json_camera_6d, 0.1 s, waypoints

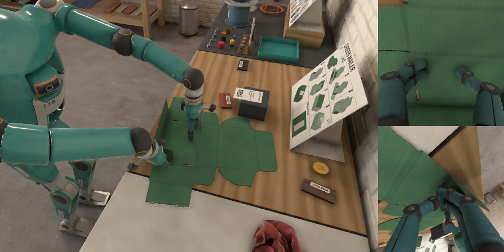R -91 107 878, 15 29 94, -65 -69 32, 0, tips 0 0 142, 12 -1 144, -12 -1 144. L 13 14 1025, -1 71 70, -12 69 -71, 60, tips 0 39 145, 12 -38 146, -12 -38 146. Base. Camera 742, 1 -72 -70
{"right": {"position": [-0.091, 0.107, 0.878], "rotation": [-0.747, 0.660, -0.082, -0.647, -0.692, 0.320], "gripper": 0.000, "thumb": [0.000, 0.000, 0.142], "index": [0.012, -0.001, 0.144], "middle": [-0.012, -0.001, 0.144]}, "left": {"position": [0.013, 0.014, 1.025], "rotation": [0.992, 0.093, -0.084, -0.125, 0.694, -0.709], "gripper": 0.060, "thumb": [0.000, 0.039, 0.145], "index": [0.012, -0.038, 0.146], "middle": [-0.012, -0.038, 0.146]}, "base": [0.000, 0.000, 0.000]}

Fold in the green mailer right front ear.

{"right": {"position": [-0.089, 0.093, 0.890], "rotation": [-0.662, 0.723, -0.200, -0.750, -0.634, 0.188], "gripper": 0.000, "thumb": [0.000, 0.020, 0.128], "index": [0.012, -0.016, 0.135], "middle": [-0.012, -0.017, 0.134]}, "left": {"position": [0.013, 0.023, 1.034], "rotation": [0.992, 0.093, -0.081, -0.123, 0.689, -0.714], "gripper": 0.064, "thumb": [0.000, 0.041, 0.146], "index": [0.012, -0.038, 0.146], "middle": [-0.012, -0.041, 0.147]}, "base": [0.000, 0.000, 0.000]}
